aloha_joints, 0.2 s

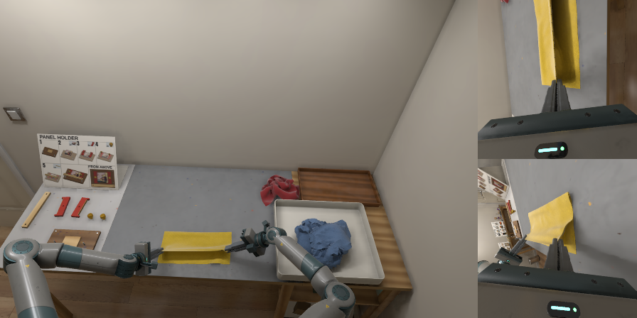R joints 73 52 -85 92 -54 50 -142, 643 -159 56, 6 79 -61, -27 -58 -77, 2. L joints 95 45 -118 130 -152 60 20, 619 152 49, 66 -23 -71, -75 -10 -66, 2. Torso joints 634. Base. Camera -75 -227 1349, 71 3 -70, 5 -100 2
[1.663, 0.780, -2.063, 2.267, -2.655, 1.042, 0.349, 0.02, 1.276, 0.902, -1.478, 1.608, -0.950, 0.879, -2.484, 0.02, 0.634, 0.000, 0.000, 0.000]

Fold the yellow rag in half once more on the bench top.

[1.663, 0.781, -2.063, 2.268, -2.656, 1.044, 0.347, 0.00, 1.277, 0.903, -1.480, 1.610, -0.956, 0.878, -2.481, 0.00, 0.634, 0.000, 0.000, 0.000]
